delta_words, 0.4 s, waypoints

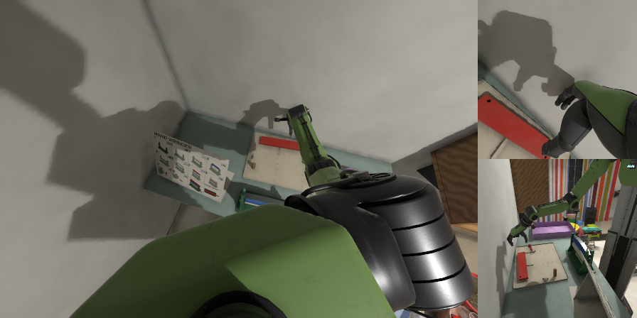R 288 707 542, 20 98 -8, 22 4 97, 74, tips 15 2 124, 23 91 126, 6 91 125, -10 40 66. Base. Camera 905, 0 90 44, 100 0 0

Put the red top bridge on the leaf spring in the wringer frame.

R down 96 tipaway 0 close 1t500500500i501500500m500499499r500500500 B500500500
